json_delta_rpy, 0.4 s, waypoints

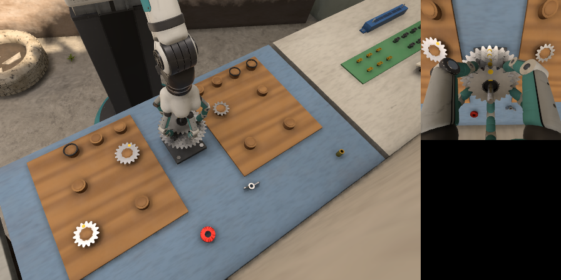R 547 110 133, 0 1 -100, 65 76 0, 81, tips 0 -49 146, 47 -15 147, 28 39 146, -29 39 146, -45 -15 146. Base. Camera 942 21 770, -43 20 -88, 33 94 5

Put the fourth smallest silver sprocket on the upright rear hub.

{"arm": {"position": {"x": 0.1, "y": 0.0, "z": 0.2}, "grip": 0.50, "thumb": {"thumb_x": 0.0, "thumb_y": 1.5, "thumb_z": -0.6}, "index": {"index_x": -0.1, "index_y": 0.0, "index_z": 1.1}, "middle": {"middle_x": 0.0, "middle_y": 0.0, "middle_z": 1.0}, "ring": {"ring_x": 0.0, "ring_y": 0.0, "ring_z": 1.0}, "little": {"little_x": -0.1, "little_y": 0.2, "little_z": -0.6}}, "base": {"forward": -0.1, "left": 0.0, "turn_left": 0.0}}
